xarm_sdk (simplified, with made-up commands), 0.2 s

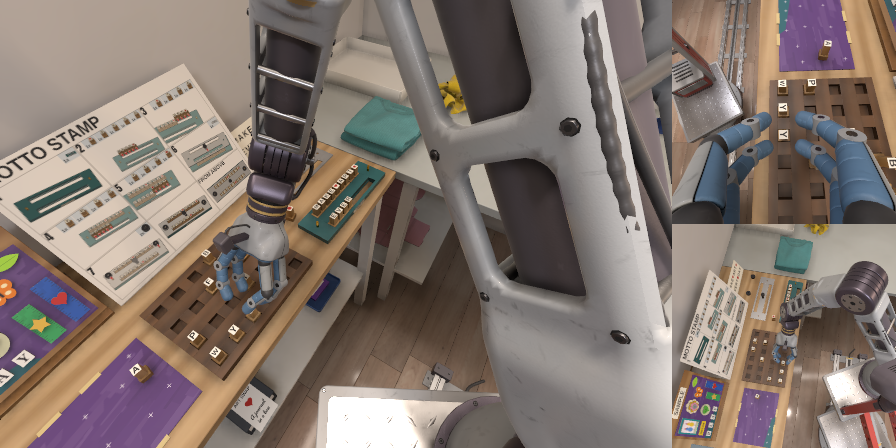R 509 355 78, -50 28 -82, 49 87 0, 26, tips 18 -21 147, 18 21 147, -18 21 146, -18 -21 146. Base. Head 2 52. Camera 278 193 578, 61 2 -79, 4 -100 0
arm.set_servo_cartesian([509.1, 355.4, 77.7, -179.7, -34.8, 150.5])
arm.set_gripper_position(172)
arm.move_thumb(18.4, -20.9, 146.6)
arm.move_index(18.4, 20.7, 146.7)
arm.move_middle(-18.4, 20.7, 146.4)
arm.move_ring(-18.4, -21.0, 146.4)
base.move(0.0, 0.0, 0.0)
head.move(2.3, 52.1)

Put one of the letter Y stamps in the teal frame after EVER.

arm.set_servo_cartesian([497.7, 362.0, 76.8, -179.9, -35.0, 150.5])
arm.move_index(18.4, 20.8, 146.7)
arm.move_middle(-18.4, 20.8, 146.4)
arm.move_ring(-18.4, -21.1, 146.3)
head.move(2.4, 52.1)
